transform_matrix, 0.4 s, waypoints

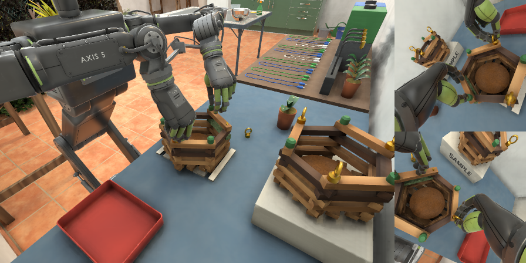R 466 -69 149, -34 -3 -94, 94 4 -34, 3, tips 15 39 124, 24 57 125, 6 56 125, -10 40 66, -22 39 59. L 485 106 147, -1 0 -100, -83 56 0, 35, tips 14 -22 124, 24 -71 125, 6 -71 125, -10 -40 66, -21 -39 59. Base. Camera 758 -377 482, -46 64 -62, 83 56 -3
right matrix: -0.051 0.940 -0.338 0.466 0.999 0.044 -0.028 -0.069 -0.012 -0.339 -0.941 0.149; gripper: 0.003; thumb: 0.015 0.039 0.124; index: 0.024 0.057 0.125; middle: 0.006 0.056 0.125; ring: -0.010 0.040 0.066; little: -0.022 0.039 0.059
left matrix: -0.560 -0.828 -0.008 0.485 -0.828 0.560 -0.003 0.106 0.008 0.005 -1.000 0.147; gripper: 0.035; thumb: 0.014 -0.022 0.124; index: 0.024 -0.071 0.125; middle: 0.006 -0.071 0.125; ring: -0.010 -0.040 0.066; little: -0.021 -0.039 0.059
base: 0.000 0.000 0.000

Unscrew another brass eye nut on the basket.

right matrix: -0.645 0.717 -0.265 0.467 0.764 0.605 -0.225 -0.067 -0.001 -0.347 -0.938 0.149; gripper: 0.000; thumb: 0.018 0.061 0.114; index: 0.022 0.046 0.121; middle: 0.006 0.044 0.120; ring: -0.010 0.040 0.061; little: -0.020 0.040 0.055
left matrix: -0.559 -0.829 -0.007 0.484 -0.829 0.559 -0.006 0.105 0.009 0.003 -1.000 0.141; gripper: 0.032; thumb: 0.018 -0.025 0.124
